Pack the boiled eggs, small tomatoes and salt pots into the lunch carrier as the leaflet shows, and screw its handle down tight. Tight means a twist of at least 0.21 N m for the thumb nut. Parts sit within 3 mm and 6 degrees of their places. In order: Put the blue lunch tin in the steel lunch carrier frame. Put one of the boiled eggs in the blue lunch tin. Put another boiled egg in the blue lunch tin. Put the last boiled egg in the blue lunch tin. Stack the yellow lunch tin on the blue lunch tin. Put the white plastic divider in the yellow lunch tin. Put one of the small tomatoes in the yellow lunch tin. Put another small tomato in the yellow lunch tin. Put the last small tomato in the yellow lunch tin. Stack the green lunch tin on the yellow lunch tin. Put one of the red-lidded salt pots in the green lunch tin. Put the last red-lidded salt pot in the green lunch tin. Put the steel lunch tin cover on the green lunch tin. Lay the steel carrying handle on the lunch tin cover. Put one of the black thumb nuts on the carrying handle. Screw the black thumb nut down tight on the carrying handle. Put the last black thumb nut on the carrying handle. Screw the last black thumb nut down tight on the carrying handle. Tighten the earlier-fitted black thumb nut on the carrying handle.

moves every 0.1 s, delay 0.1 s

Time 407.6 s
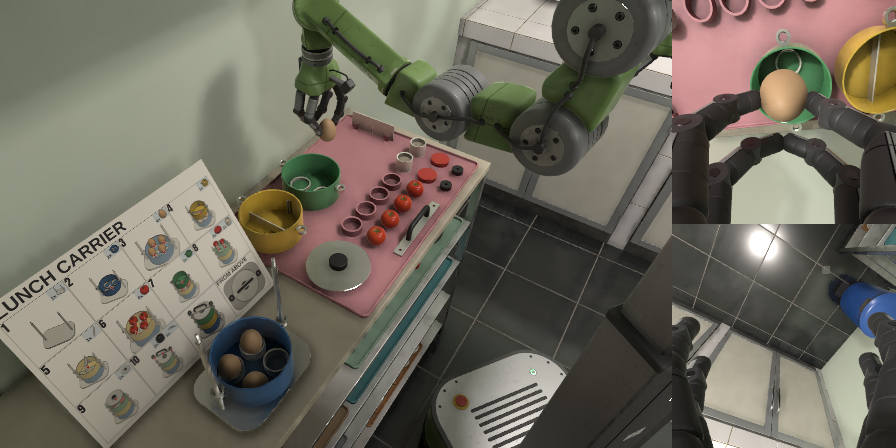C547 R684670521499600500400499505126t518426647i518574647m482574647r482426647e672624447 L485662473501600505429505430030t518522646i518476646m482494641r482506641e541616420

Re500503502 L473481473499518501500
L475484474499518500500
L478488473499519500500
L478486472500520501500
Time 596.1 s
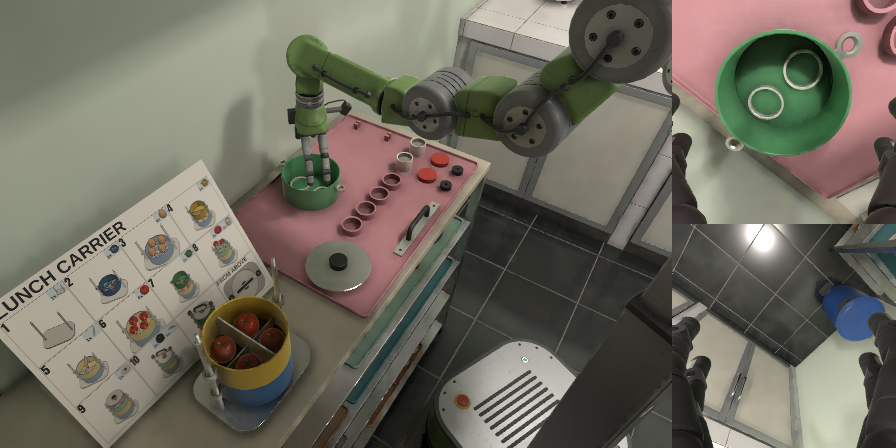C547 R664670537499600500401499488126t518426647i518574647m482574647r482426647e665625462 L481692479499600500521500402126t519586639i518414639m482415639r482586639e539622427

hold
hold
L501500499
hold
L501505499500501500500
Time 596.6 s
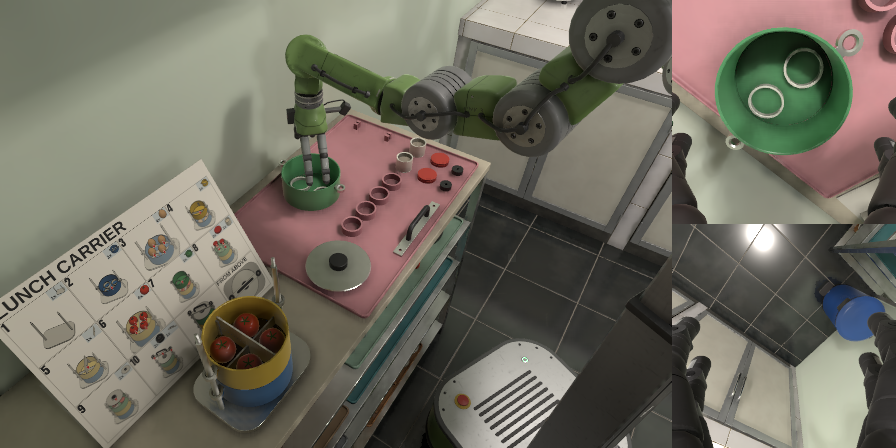C547 R664670537499600500401499488126t518426647i518574647m482574647r482426647e665625462 L481692479499600500521500402126t519586639i518414639m482415639r482586639e538621427

L500515498
L500524498
L500527498
L499523499
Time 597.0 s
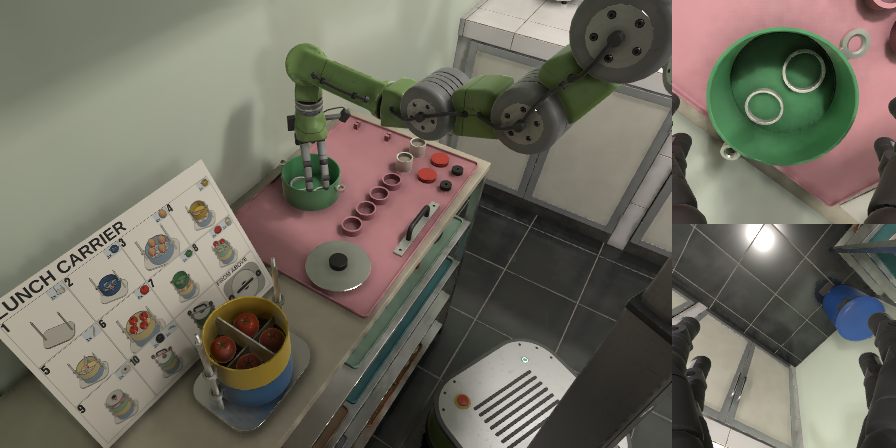C547 R664670537499600500401499488126t518426647i518574647m482574647r482426647e665625462 L481697479499600500520500402126t519586639i518414639m482414639r482586639e538623427

L499517499
L500510499
L501504499
hold
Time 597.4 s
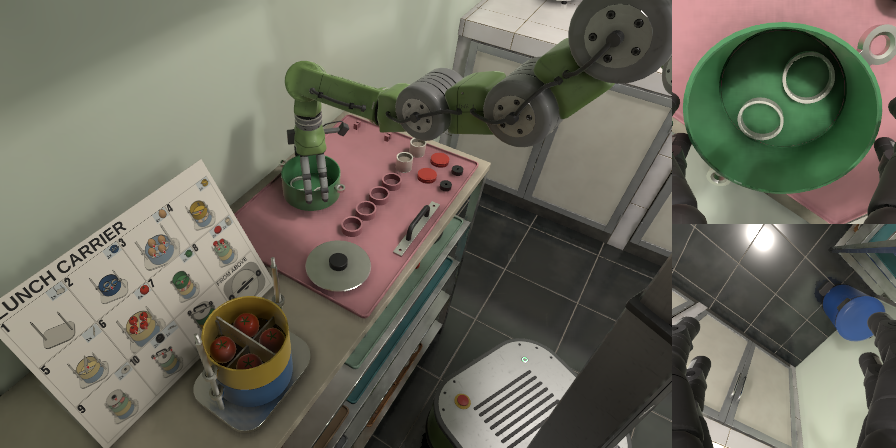C547 R664670537499600500401499488126t518426647i518574647m482574647r482426647e665625462 L480705479499600500520500402126t519586639i518414639m482414639r482586639e536623428

L501499499500500499500
Lt500492505i500505503m500504503r500495503
hold
Li500505503m500505503
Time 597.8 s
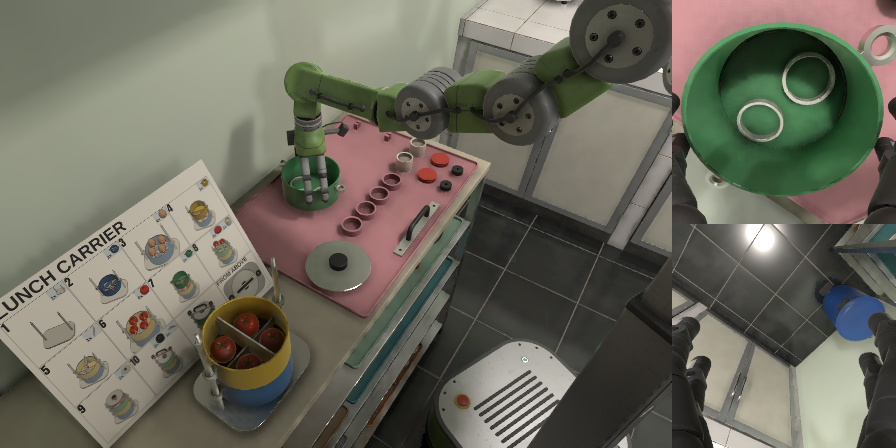C547 R664670537499600500401499488126t518426647i518574647m482574647r482426647e665625462 L480706479500600500520500402126t519585640i518415640m482415640r482585640e536623429

Lt500496502i500504503m500505503r500496503
Li500504502m500505503r500497502
Li500504503m500504503r500496503
Lt500498501i500501500m500499500r500495503
Lt500503499m500499500r500495503
Lt500498501i500508503m500510504r500492503
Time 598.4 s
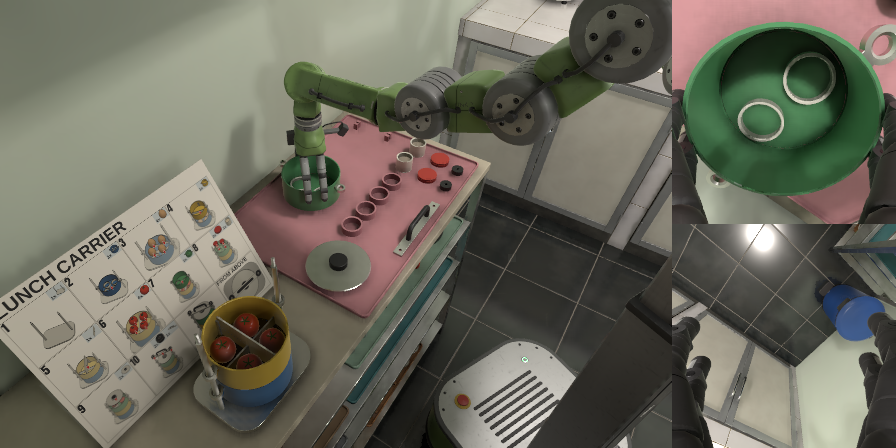C547 R664670537499600500401499488126t518426647i518574647m482574647r482426647e665625462 L480705479500600500520500402126t519577645i518421643m482420644r482578645e536623429

Lt500488504i500523508m500525508r500478507
Lt500489504i500520507m500522507r500481506
Lt500490503i500519506m500520506r500480506
Lt500489503i500519506r500479506
Lt499488504i500520506m500520506r500477506
Lt499487504i500522506m500522506r500475506
Lt499486504i500524506m500524506r500474506
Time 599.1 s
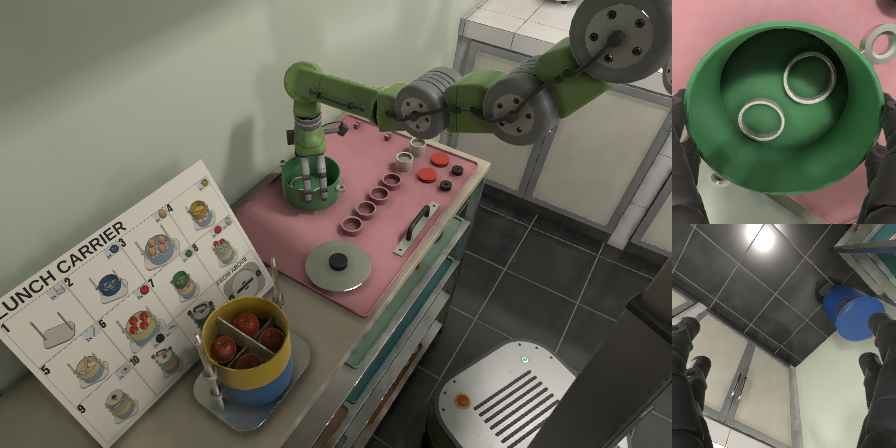C547 R664670537499600500401499488126t518426647i518574647m482574647r482426647e665625462 L480705479500600500520500402126t519575645i518425645m482425645r482575645e536623429

L502496499t500485505i500526507m500526507r500473507
L502487499t500484505i500527507m500527507r500472507
L501480499t500483505i500528507m500528507r500470507
L500480499t499481505i500530507m500530507r500468507e501494500
Re500500501 L501487499t499480505i500531507m500531507r500467507e500493501
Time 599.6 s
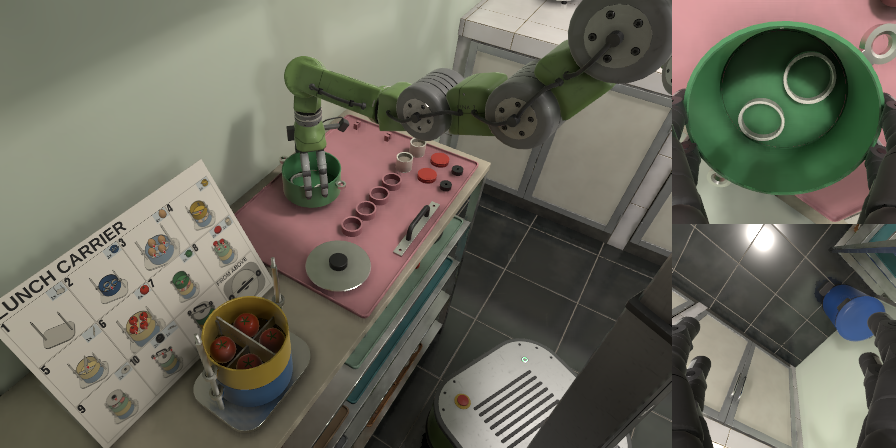C547 R664670537499600500401499488126t518426647i518574647m482574647r482426647e665625462 L480701479500600500520500402126t519575645i518425645m482426646r482574645e537623428

L500492500t499479505i500533507m500533507r500465507
Lt499479505i500535507m500535507r500463507
Lt499478506i500537507m500537507r500462507
hold
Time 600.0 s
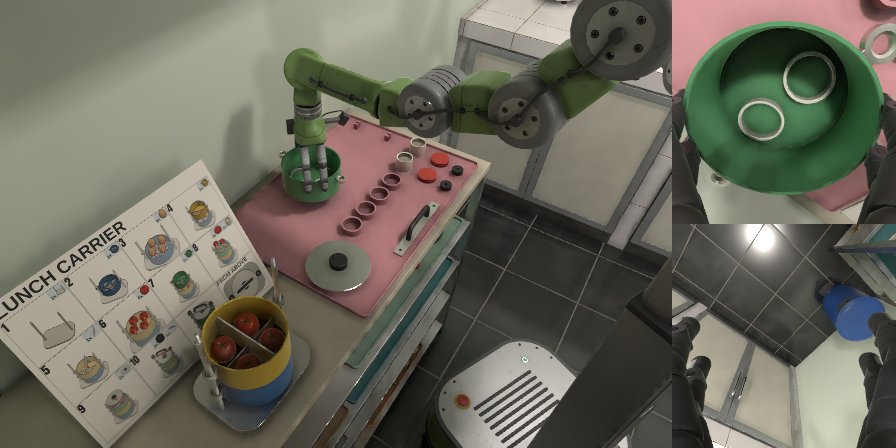C547 R664670537499600500401499488126t518426647i518574647m482574647r482426647e665625462 L480698479500600500520500402126t519574645i518425645m482426646r482574646e537621428

L500492493500498500500
L498482483500494501500
L495471472501490501500
L494464462500487500500
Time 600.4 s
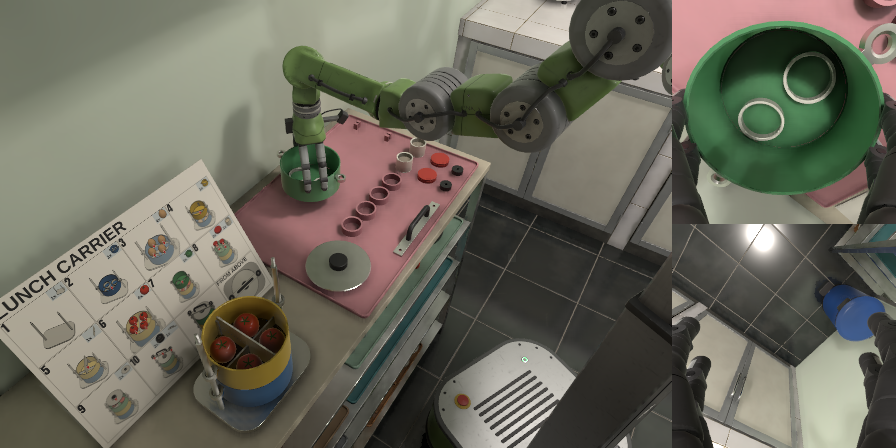C547 R664670537499600500401499488126t518426647i518574647m482574647r482426647e665625462 L480695476500600500524500403126t519574645i518425645m482426646r482574646e538622426

L493458458500485499500
L493457458500485499500
L492457459499485499500
L492458459499485499500
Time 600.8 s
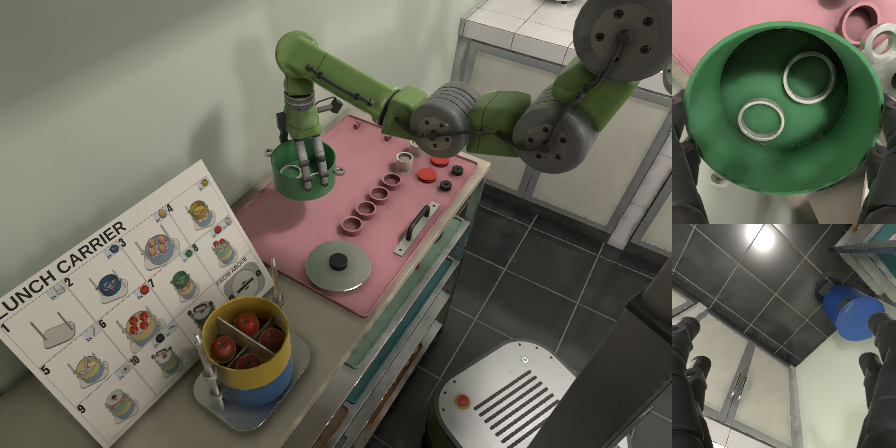C547 R664670537499600500401499488126t518426647i518574647m482574647r482426647e665625462 L477679460499600501542501409126t519574646i518426645m482426646r482574646e541623416

L492458459499484500500
L493458457499484500500t499477506i500536507m500536507r500461507
L493459456499484499500
L493460454499484499500
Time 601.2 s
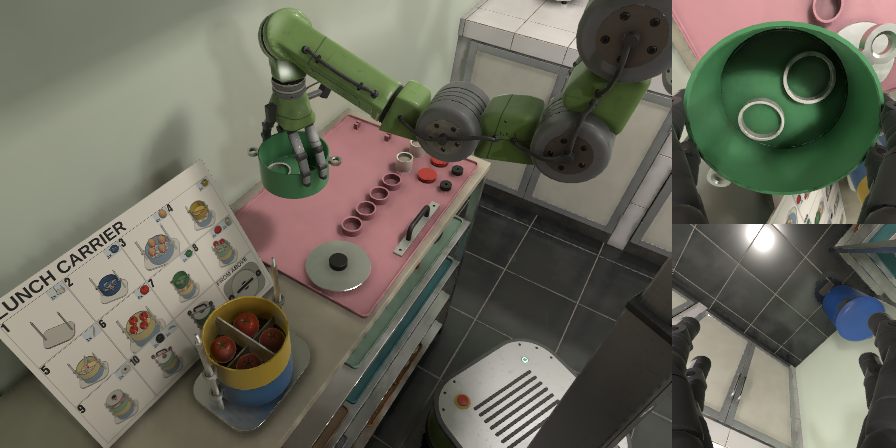C547 R664670537499600500401499488126t518426647i518574647m482574647r482426647e665625462 L474662443499600501561501421126t519574646i518425645m482426646r482574646e541618408

L492463452499484499500
L492466450499484499500
L492471449500483499500
L493477450499482499500
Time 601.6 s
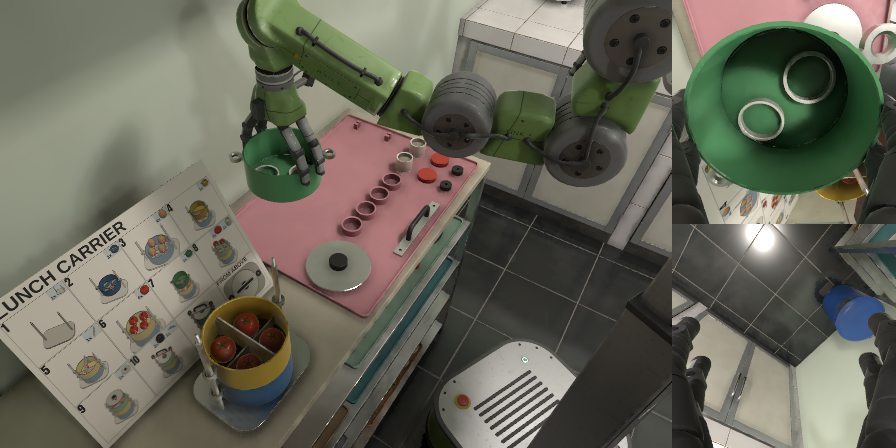C547 R664670537499600500401499488126t518426647i518574647m482574647r482426647e665625462 L471647424500600501577501437126t519574646i518425645m482426646r482574646e540609401

L492483451499482499500
L491486452499481500500
L491490451499481500500
L491492450499481500500
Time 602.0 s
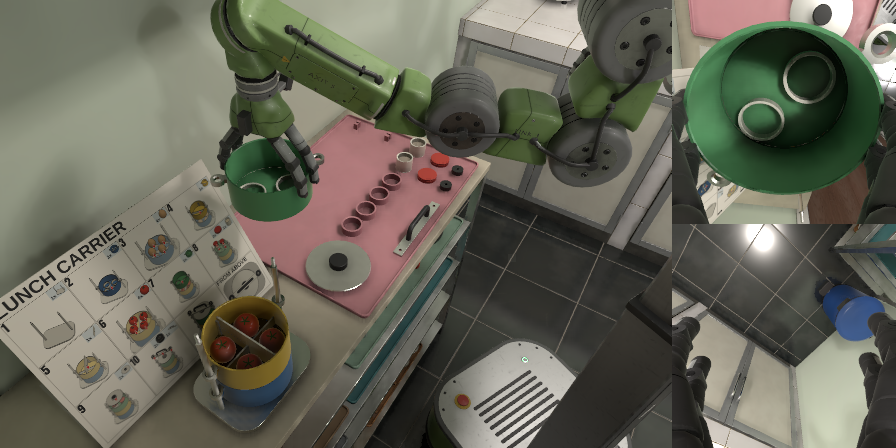C547 R664670537499600500401499488126t518426647i518574647m482574647r482426647e665625462 L467640404500600500591500459126t519574646i518425645m482426646r482574646e539604394

L492495448500481500500
L492496447500480501500
L492498447500480501500
L492499448499481500500
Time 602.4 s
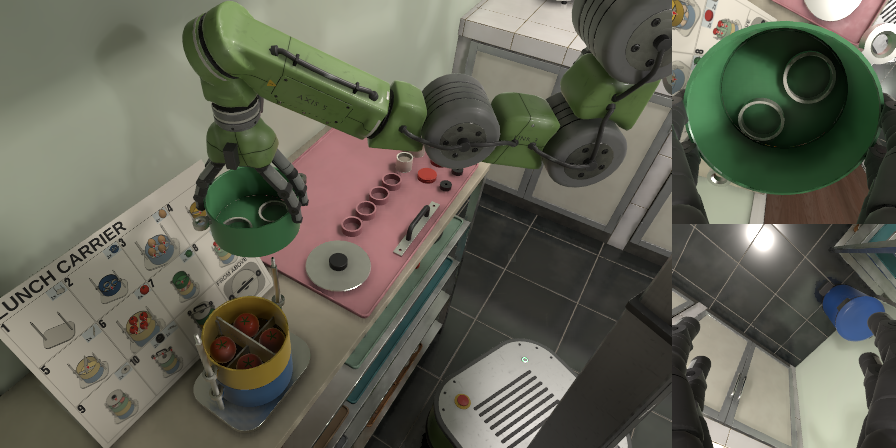C547 R664670537499600500401499488126t518426647i518574647m482574647r482426647e665625462 L463638383500600501599500486126t519574646i518425645m482426646r482574646e535603386

L492501451499482500500
L492504456499483501500
L494509466499487501500
L498514481i500535507m500535507r500460507
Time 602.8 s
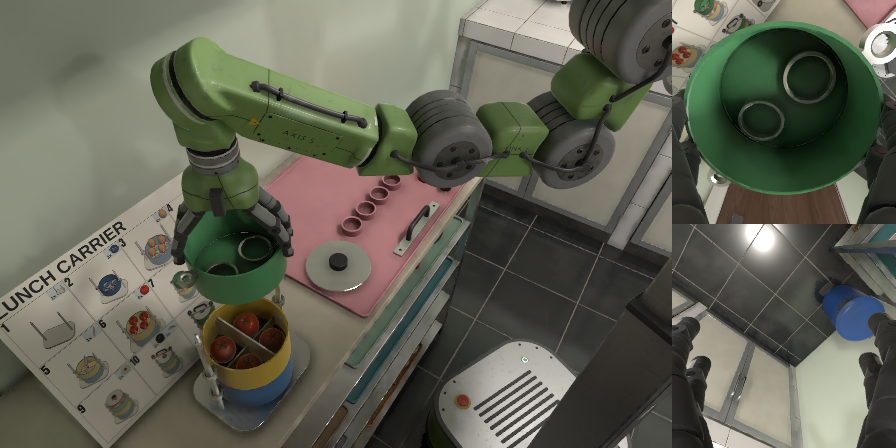C547 R664669537499600500401499488126t518426647i518574647m482574647r482426647e665625462 L459639362500600500599500512126t519574646i518425645m482426646r482574646e530604377

L500513493
L502507499500500501500
hold
L502498500
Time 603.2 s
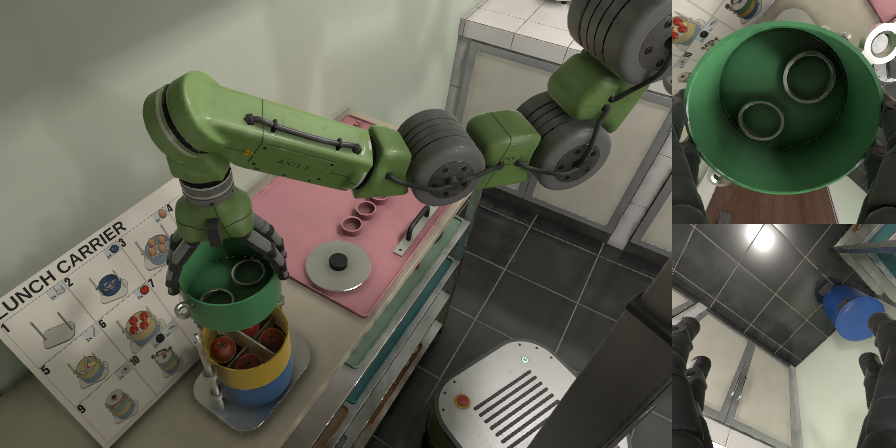C547 R664669537499600500401499488126t518426647i518574647m482574647r482426647e665625462 L458644357500600500598500518126t519574646i518425645m482426646r482573646e529608375

hold
L501504499
L502514500
L503523500e503512502
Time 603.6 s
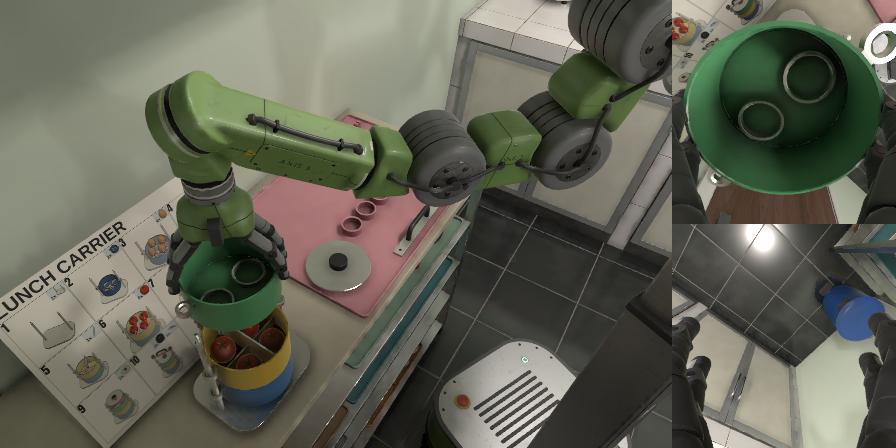C547 R664670537499600500401499488126t518426647i518574647m482574647r482426647e665625462 L458645357500600500598500518126t519574646i518425645m482426646r482573646e529609374

L503528500e505512502
L503527500500500500500e506511502
L503522500e504512502
L501516500
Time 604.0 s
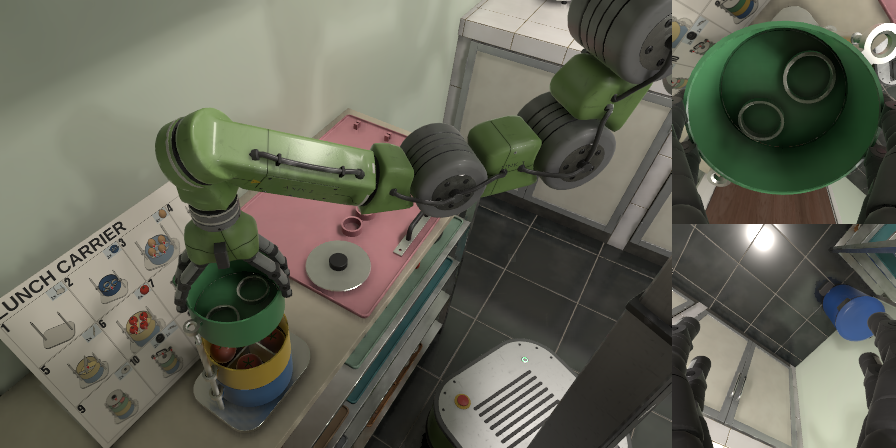C547 R664670537499600500401499488126t518426647i518574647m482574647r482426647e665625462 L459656357500600500598500518126t519574646i518425645m482426646r482573646e531614375

L501515500
L501513500
L502511500
L502507500
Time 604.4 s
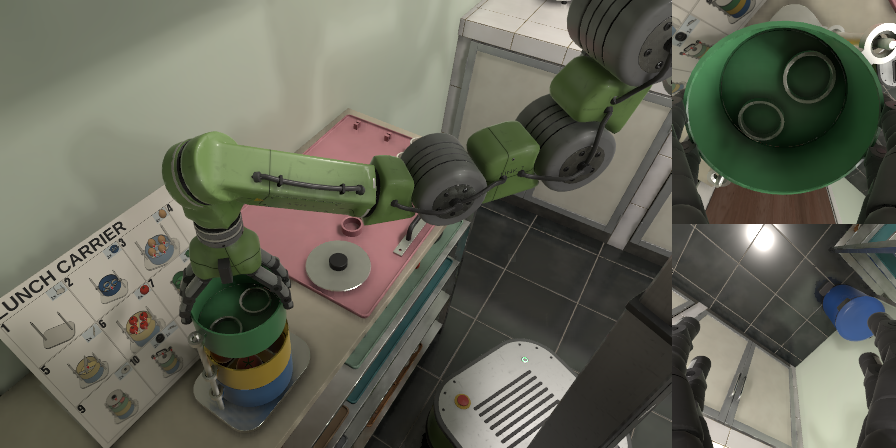C547 R664669537499600500401499488126t518426647i518574647m482574647r482426647e665626462 L459663357500600500598500518126t519574646i518425645m482426646r482573646e531618375

hold
hold
hold
hold
hold
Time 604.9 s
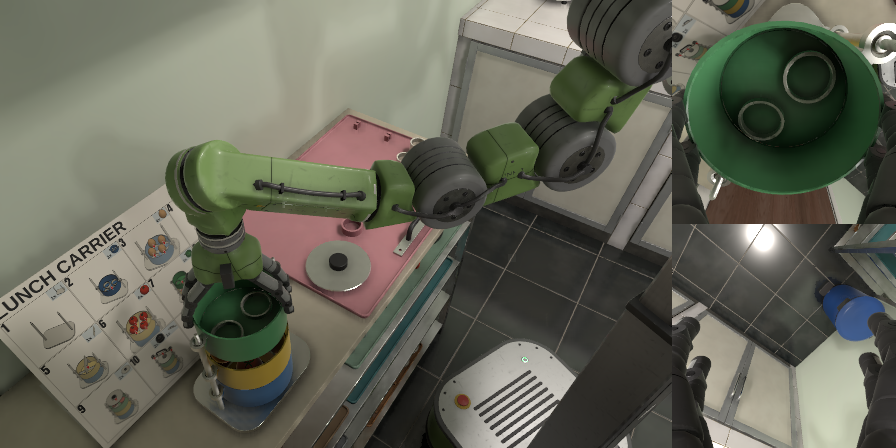C547 R664670537499600500401499488126t518426647i518574647m482574647r482426647e665626462 L459665357500600500598500518126t519574646i518425645m482426646r482573646e532620375

L502498500t499476506r500459507
L503498500
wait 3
L501505500
L502511499
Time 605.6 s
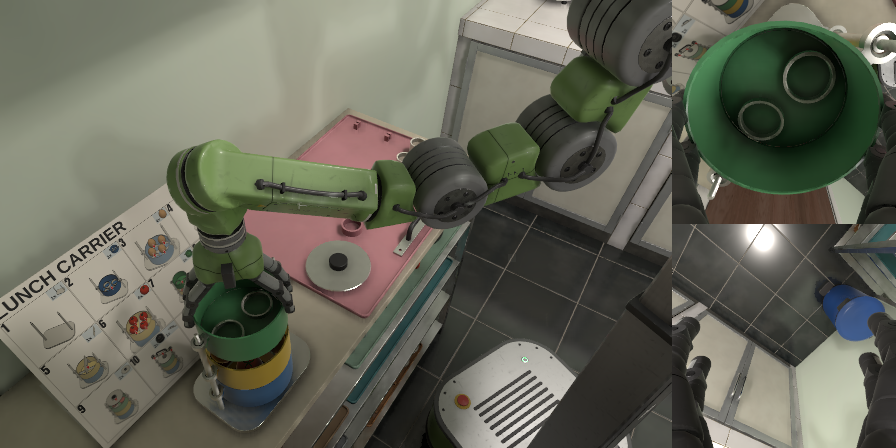C547 R664670537499600500401499488126t518426647i518574647m482574647r482426647e665626462 L459665358500600500598500518126t519574646i518425645m482426645r482573646e532620375

L502512500
L502508500
L502506500
L502505500
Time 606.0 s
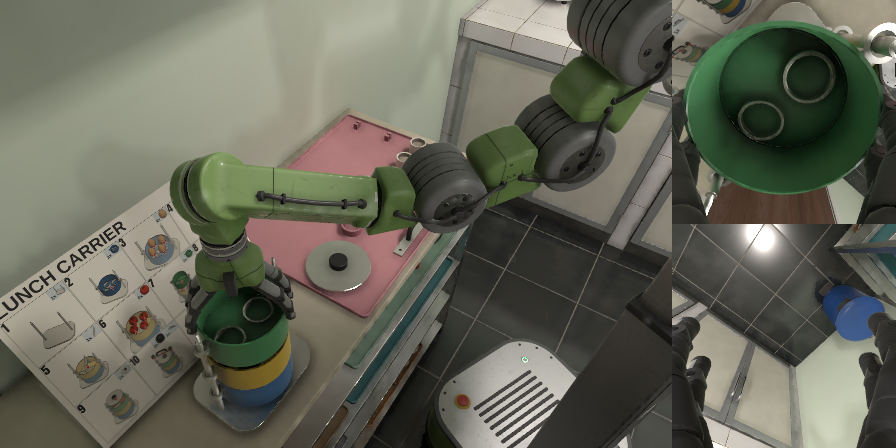C547 R664669537499600500401499488126t518426647i518574647m482574647r482426647e665626462 L459670358500600500598500518126t519574646i518425645m482426645r482573646e533622376

L502504500
L502503500
hold
hold
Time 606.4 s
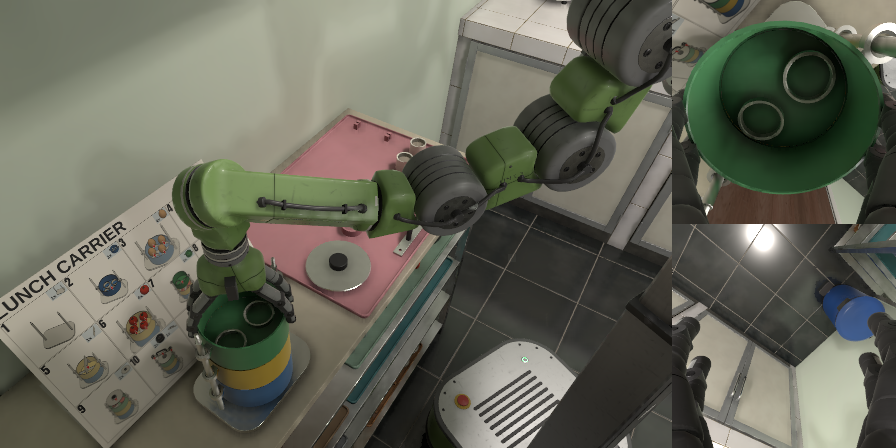C547 R664669537499600500401499488126t518426647i518574647m482574647r482426647e665626462 L459672358500600500598500518126t519574646i518425645m482426645r482573646e533623376

hold
L502500500
Li501534507r501459506
L502500500
hold
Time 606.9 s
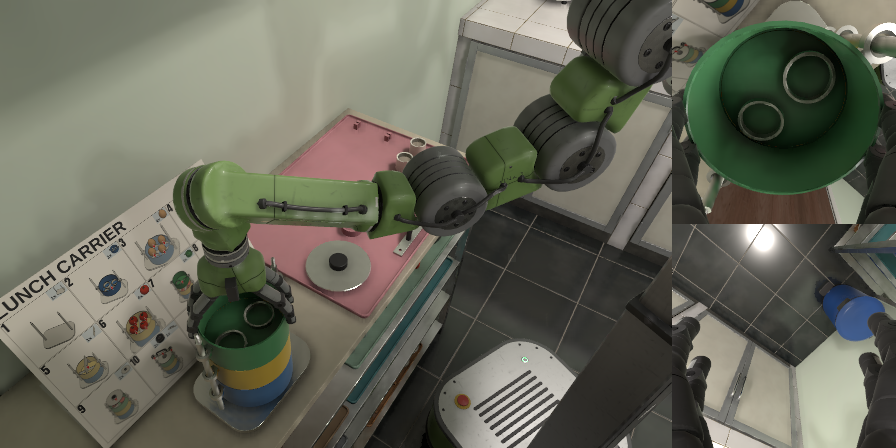C547 R664670537499600500401499488126t518426647i518574647m482574647r482426647e665626462 L459673358500600500598500518126t519574646i518425645m482426645r482573646e533624376

hold
Lt499487504i500519506m500519506r500478506
L502500500t500499500i500502501m500502501r500498501
Lt500501500i500499500m500500501r500501500
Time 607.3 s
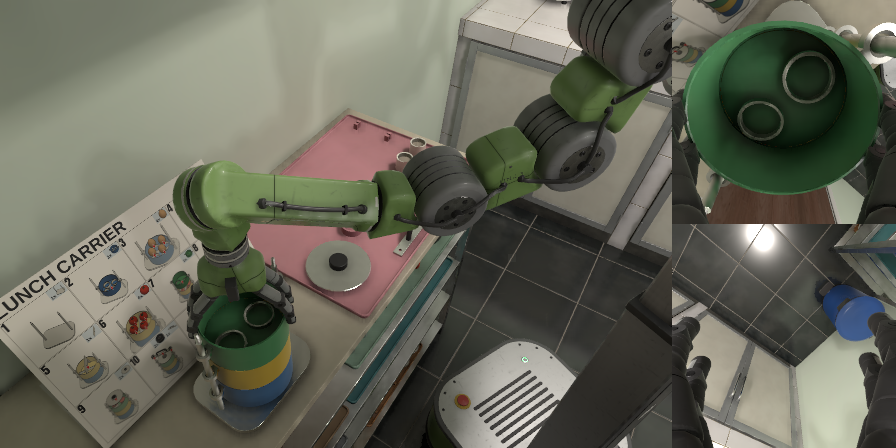C547 R664670537499600500401499488126t518426647i518574647m482574647r482426647e665626462 L459673358500600500598500518126t519574646i518425645m482425645r482573646e533624376

Lt500502500i500500501m500500501r500501501
Lt500502500i500500501m500500501r500501501
Lt500502499i500500501m500501500r500501500
Lt500507496i500496497m500496497r500505496
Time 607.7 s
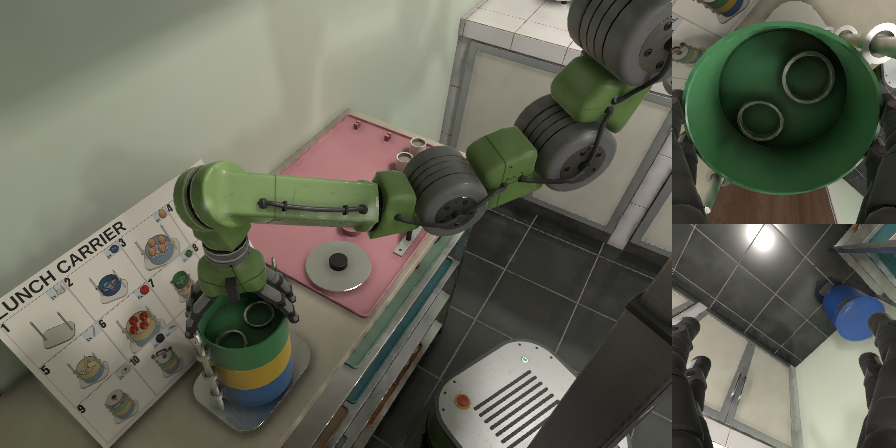C547 R664670537499600500401499488126t518426647i518574647m482574647r482426647e665626462 L459673358500600500598500518126t519577645i518420644m482420644r482578645e533624376

Lt499511493i500491493m500491493r500511492
Lt499508494i500491492m500490492r500511491
Li500494496m500494496r500506496
Lt500501499i500499499m500499499
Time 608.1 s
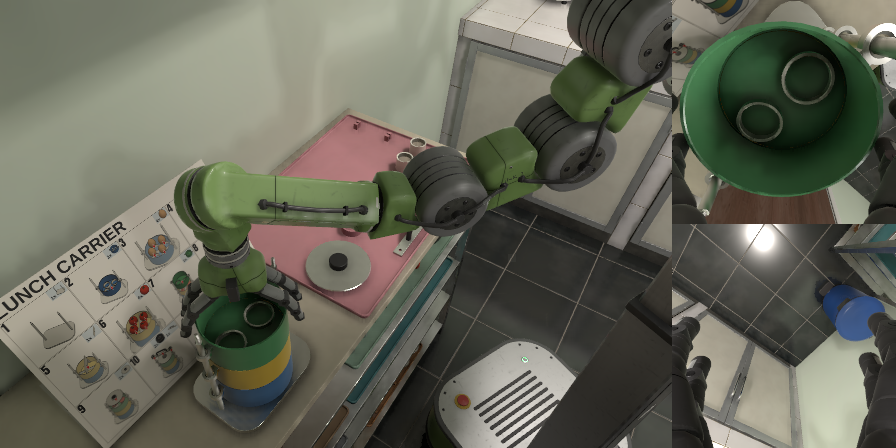C547 R664670537499600500401499488126t518426647i518574647m482574647r482426647e665626462 L459673358500600500598500518126t518587639i518412638m482413638r482587638e533624376

Li500501501m500501501
L501497500
L501492500i500501501m500501501
L501485500i500501501
L501478500
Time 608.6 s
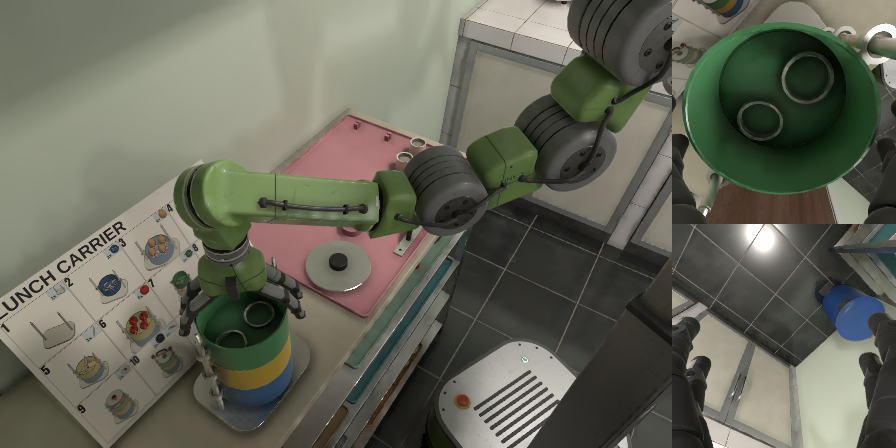C547 R664670537499600500401499488126t518426647i518574647m482574647r482426647e665626462 L459672358500600500598500518126t518588638i518412638m482413638r482587638e533623376

L501473499
L501469499
L501469499
L501474500
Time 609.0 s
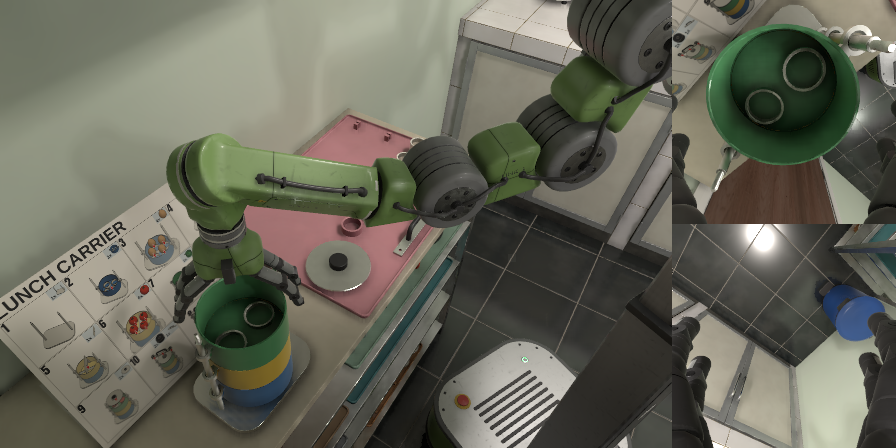C547 R664670537499600500401499488126t518426647i518574647m482574647r482426647e665626462 L459662358500600500598500518126t518588638i518413639m482413639r482587638e532618375

L501483500
L501492500
hold
hold
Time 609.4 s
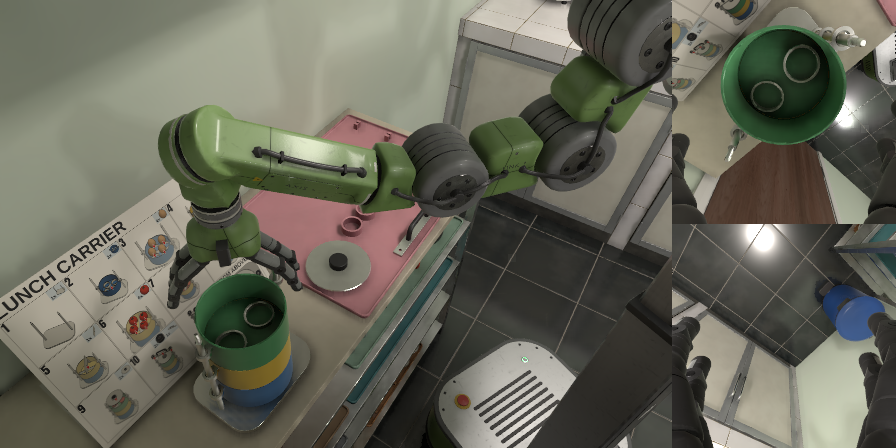C547 R664670537499600500401499488126t518426647i518574647m482574647r482426647e665626462 L459654358500600500598500518126t518588638i518413639m482413639r482587638e531614375

Re500501500 L503486502e501487502
L505475506500501500500t500497502i500503502m500503502r500497502
L510477514500506500500t500492506i500509506m500508506r500492506
L517491521500512500500t500488507i500512507m500512507r500488507
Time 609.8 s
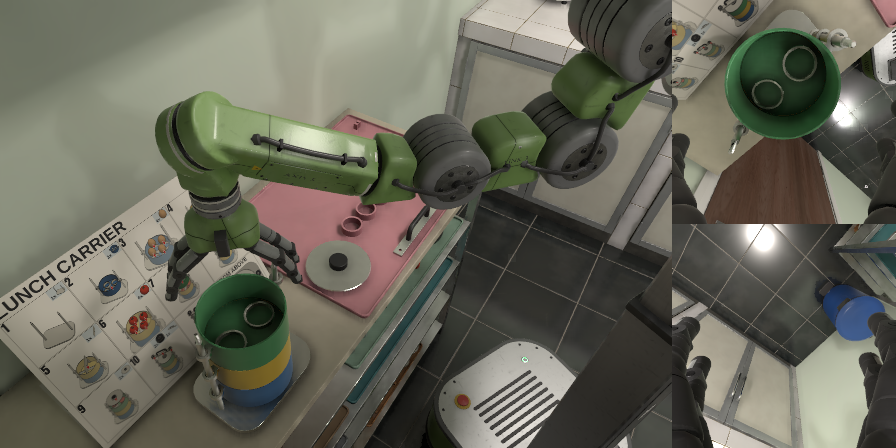C547 R664669537500600500401500488126t518426647i518574647m482574647r482426647e665626462 L459649359500600500598500517126t518587638i518413639m482413639r482587639e531609376

L521501528500516500500t500489506i500512506m500513506r500488506
L524509532500518500500t500490504i500512504m500514504r500487504
L525515534500519499500i500511502m500510502r500490502
L526516535500519499500t500495501i500511501m500511501r500489501
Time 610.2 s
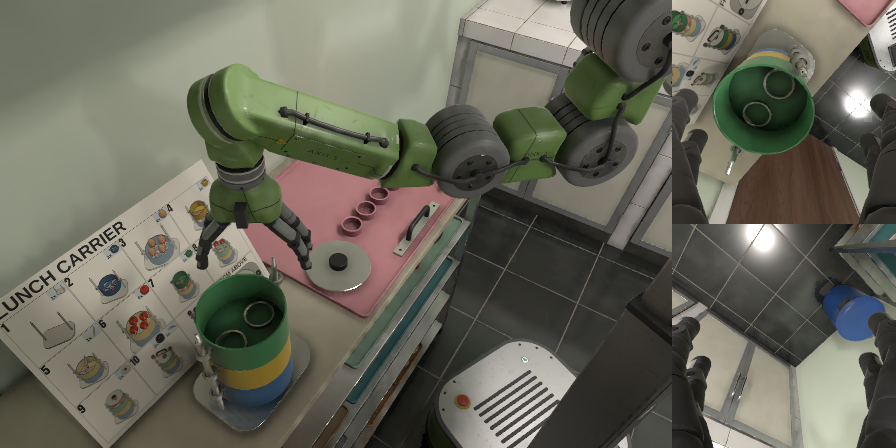C547 R664670537499600500401499488126t518426647i518574647m482574647r482426647e665626462 L467649370499600500600501497126t518574646i518427646m482428646r482574646e540611381

L526516536500519499500t500496500i500511500m500512500r500487500
L527516536500519499500t500494500i500511500m500511500r500488500
L526516536501519499500t500491500i500510500m500511500r500489500
L525515535501519498500t500490500i500511500m500511500r500488500
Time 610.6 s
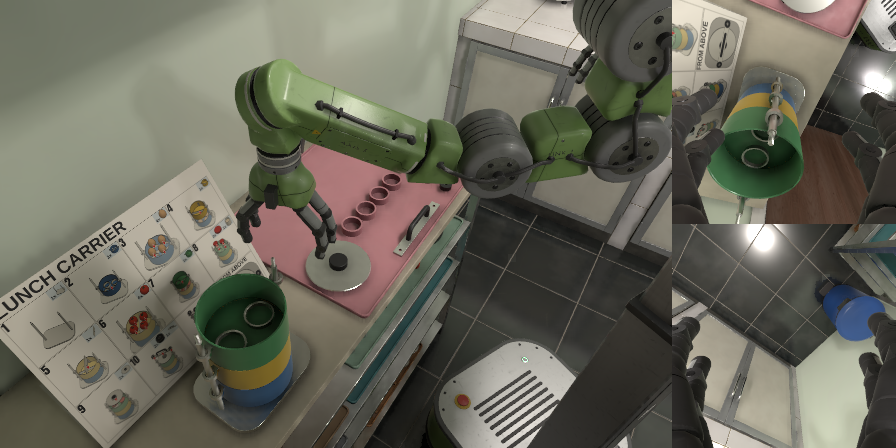C547 R664670537500600500401499488126t518426647i518574647m482574647r482426647e665626462 L477655385500600499595500470110t518567647i518441647m482442647r482558647e551617387

L524515536500519496500t500491500i500511500m500511500r500488500
L524515537500519494500t500492500i500511500m500511500r500488500
L524515537500518493500t500491500i500511500m500512500r500489500
L524516537500518493500t500491500i500504500m500505500r500495500
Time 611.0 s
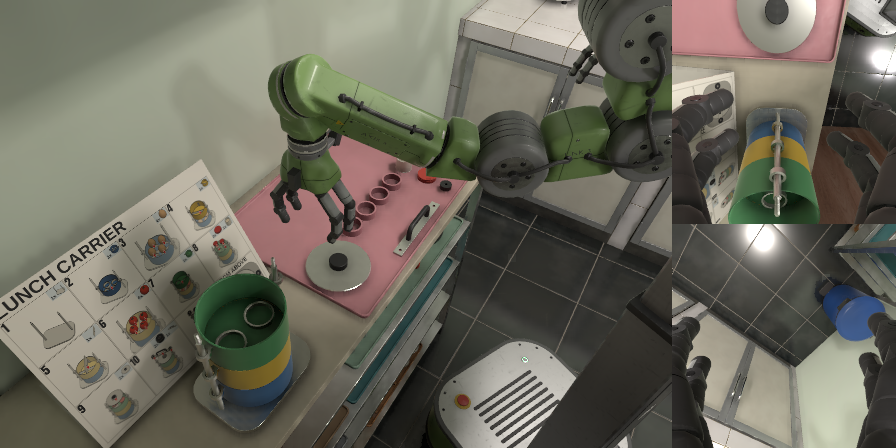C547 R664670537499600500401499488126t518426647i518574647m482574647r482426647e665626462 L487662400504600498583496445085t518555647i518454647m482454647r482545647e558619391

L524516536500519494500t500490500i500505500m500505500r500495500
L524515535500519496500t500490500i500504500
L526515534502518500500t500491500r500498500e517507503
L527516534503518504500t500496499i500510499m500511499r500490499e523509500
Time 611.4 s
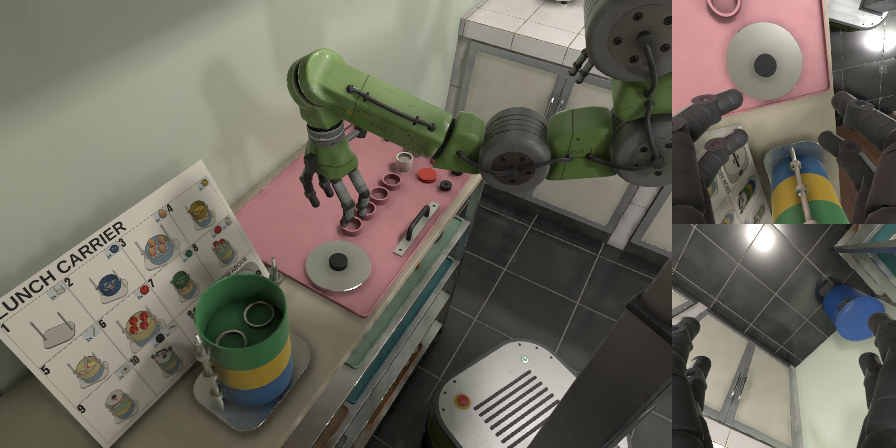C547 R664670537499600500401499488126t518426647i518574647m482574647r482426647e665626462 L497668416511599495565489425067t518543647i518461647m482461647r482538647e562621395

L526515535503519504500i500501500m500501500r500499500e520509500
L526515535502519502500t500499500r500501500e513508502
Re500497500 L526515535502519500500t500498500
L526515536502518500500i500498500
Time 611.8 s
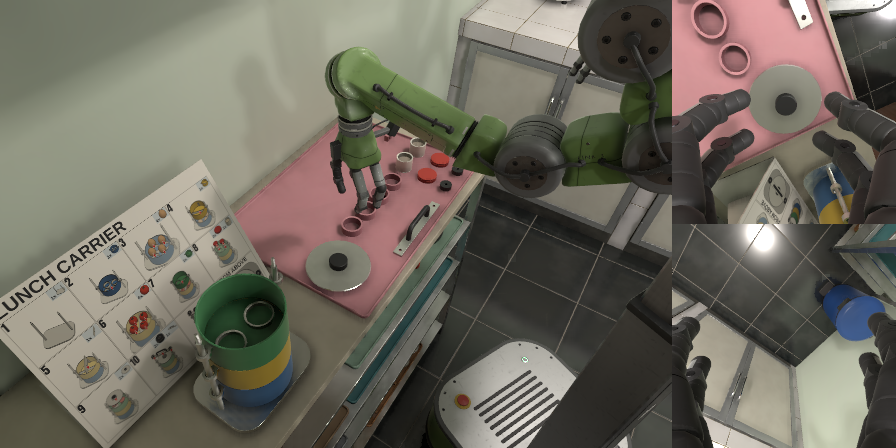C547 R664670537499600500401499488126t518426647i518574647m482574647r482426647e665626462 L507675431506600495543493410058t518539647i518465647m482465647r482534647e569624395

L524514536502518500500
L524515536502519501500
L524514536503519502500
L525513535504518502500
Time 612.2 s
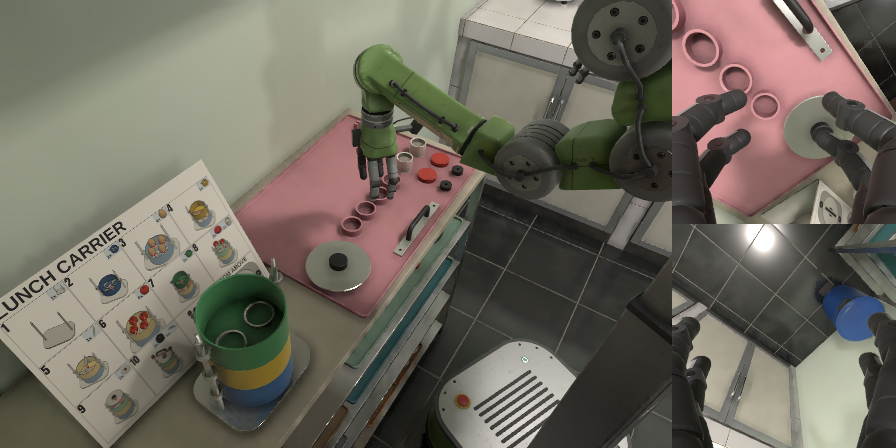C547 R664670537499600500401499488126t518426647i518574647m482574647r482426647e665625462 L518682446504600495517495402058t518537647i518463647m482463647r482537647e572627397

L524513535504518502500
L524515535503519501500
L524515536502519501500
L524515537502519500500
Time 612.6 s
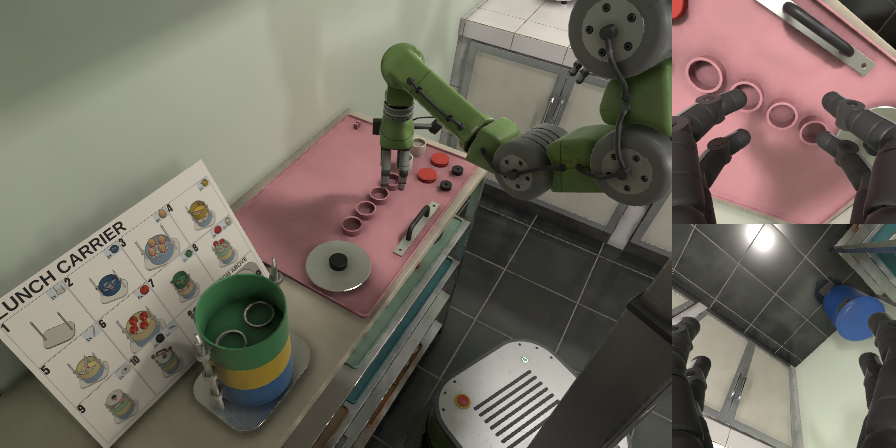C547 R664670537499600500401499488126t518426647i518574647m482574647r482426647e665625462 L528688462500600498490498400058t518537647i518463647m482463647r482537647e572631401

L523514537502519500500
L523514535501519500500
L524514535501519500500
L524515534501518500500
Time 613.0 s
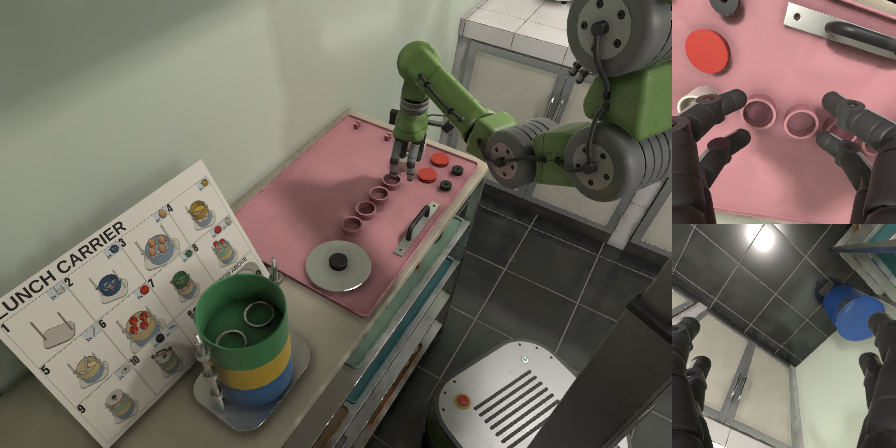C547 R664670537499600500401499488126t518426647i518574647m482574647r482426647e665625462 L537694477500600499464499407058t518537647i518463647m482463647r482537647e572632409

L522514532501517499500
L520513530501516499500
L515510524502514500500
L511507517501510500500
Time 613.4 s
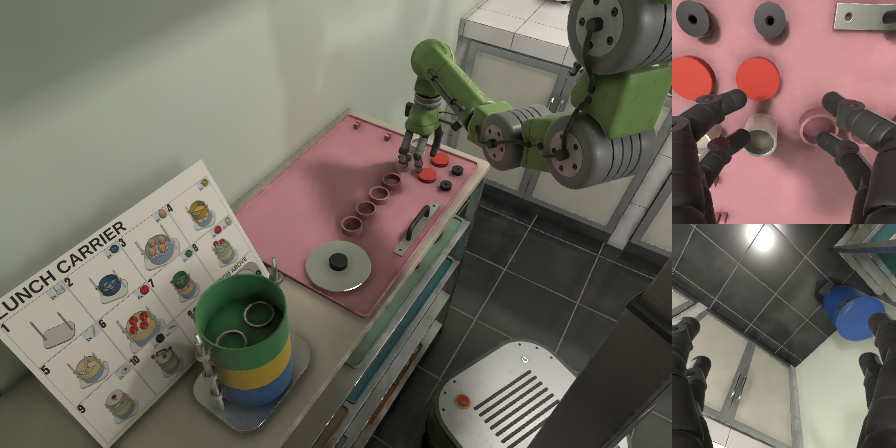C547 R664670537499600500401499488126t518426647i518574647m482574647r482426647e665625462 L547700491500600499442499419058t518537647i518463647m482463647r482537647e571632419

L506503508501505500500
hold
hold
L499499499
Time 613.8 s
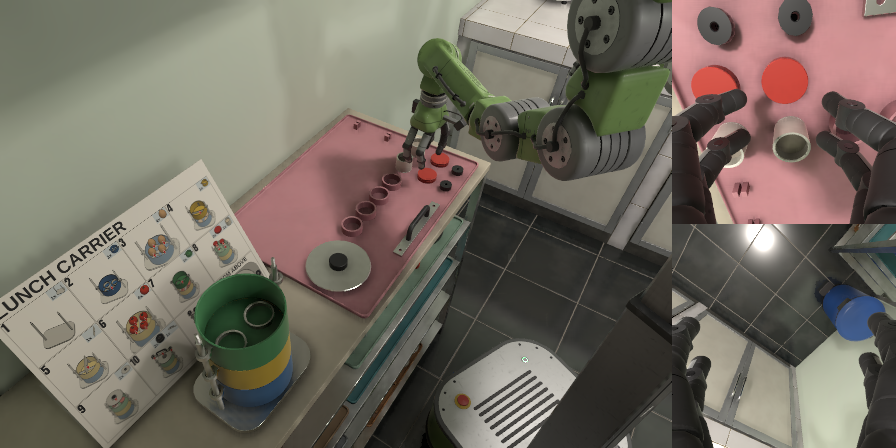C547 R664670537499600500401499488126t518426647i518574647m482574647r482426647e665625462 L550702496500600499434499425058t518537647i518463647m482463647r482537647e572632423

hold
L500501499
L500510498
L500520498
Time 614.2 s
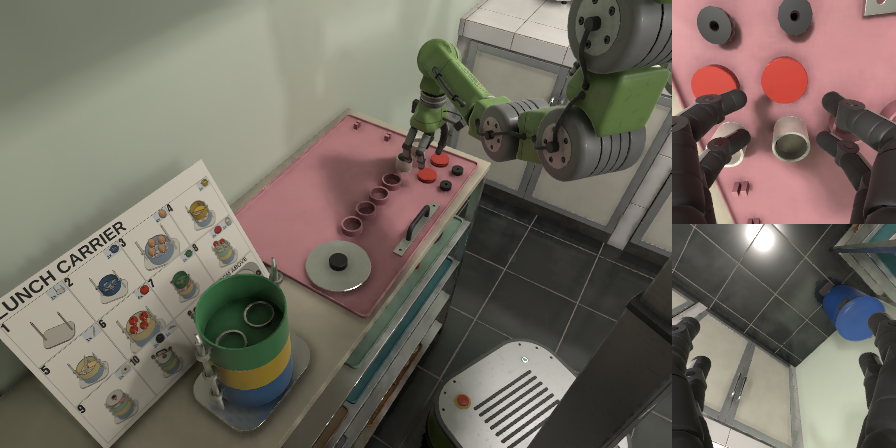C547 R664670537499600500401499488126t518426647i518574647m482574647r482426647e665625462 L550703496500600500435500424058t518537647i518463647m482463647r482537647e572632423

L500526498
L501525499501500499500
L501519499
L500513499
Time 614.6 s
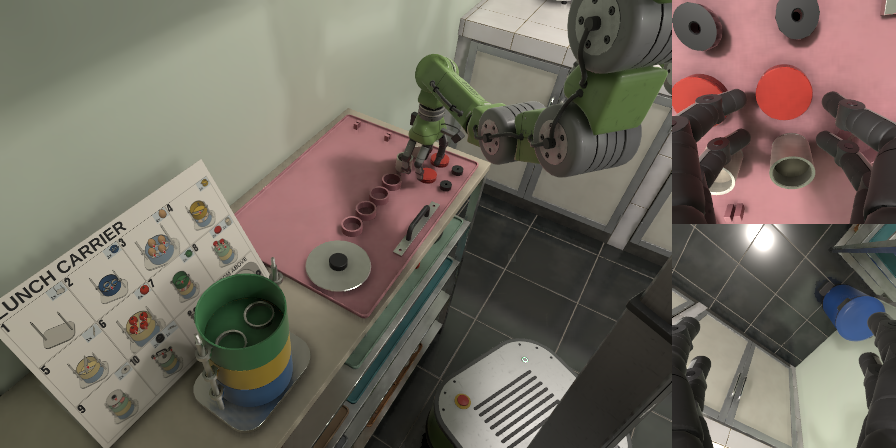C547 R664670537499600500401499488126t518426647i518574647m482574647r482426647e665625462 L550712496500600500434500424058t518537647i518463647m482463647r482537647e571634423

hold
L500502498
hold
hold
